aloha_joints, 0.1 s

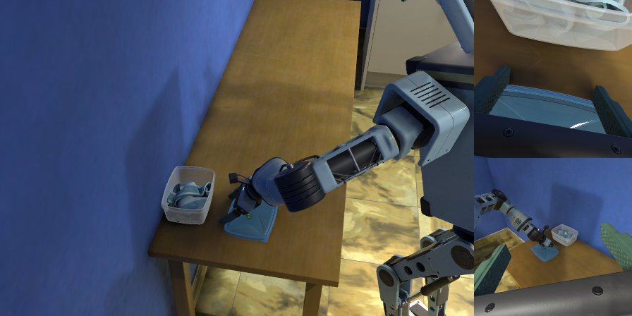R joints 91 29 -28 101 -64 71 -35, 466 -56 551, -6 98 -17, 98 9 18, 110. L joints 32 84 -53 107 15 -51 -75, 399 586 19, 47 45 -76, 68 -73 -1, 100. Torso joints 444. Camera -564 1150 1219, 63 -40 -66, -54 -84 -2
[0.562, 1.461, -0.919, 1.868, 0.265, -0.894, -1.312, 0.91, 1.591, 0.500, -0.483, 1.762, -1.118, 1.234, -0.608, 1.00, 0.444]

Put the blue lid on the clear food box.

[0.477, 1.530, -0.959, 1.990, 0.131, -0.924, -1.140, 0.91, 1.592, 0.500, -0.483, 1.762, -1.118, 1.234, -0.607, 1.00, 0.444]
